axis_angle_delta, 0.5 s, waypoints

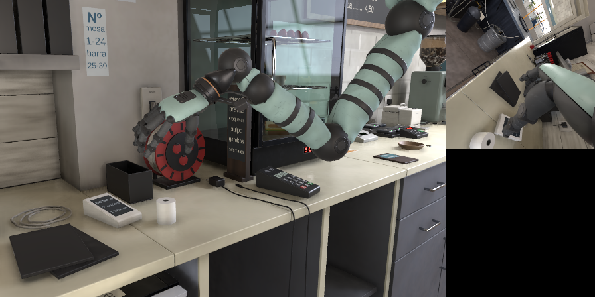R 607 -216 212, 16 -38 -91, 99 8 13, 96, tips 15 -12 123, 26 105 124, 5 106 125, -16 106 122, -40 102 103. Base. Camera 1037 479 386, -63 -75 -21, -76 65 1

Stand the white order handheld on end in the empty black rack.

position: 4.3 -14.1 -8.0; rotation: -0.97 0.08 0.21 19.5; thumb: 0.0 0.0 0.0; index: 0.0 0.0 0.0; ring: 0.0 0.0 0.0
base: 0.0 0.0 0.0
